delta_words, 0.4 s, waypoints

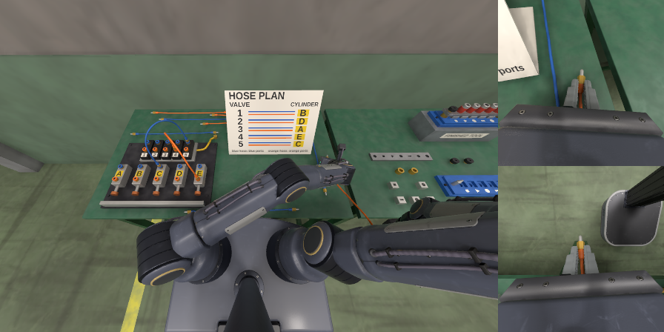R 440 615 46, 1 98 -21, -100 0 -8, 10. L 386 696 434, 20 69 69, 96 0 -28, 10. Base. Head 0 60. Camera 715, 0 87 50, 100 0 0

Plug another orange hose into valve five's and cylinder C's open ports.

R left 53 up 64 away 56 tipnear 3 ccw 5 tipright 1 close 10 L left 109 up 84 near 21 tipnear 3 ccw 16 close 9 B500500500
